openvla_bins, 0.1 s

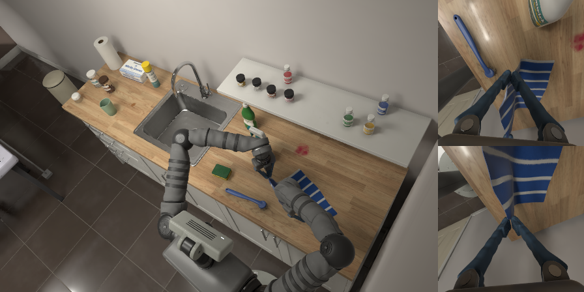R 368 310 1477, 43 56 71, 72 -69 11, 1. L 231 137 1631, 23 53 81, 89 -46 5, 1. Camera 2527, -23 -53 -81

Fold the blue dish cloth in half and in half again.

131 127 129 130 130 131 0 131 127 129 127 126 125 10
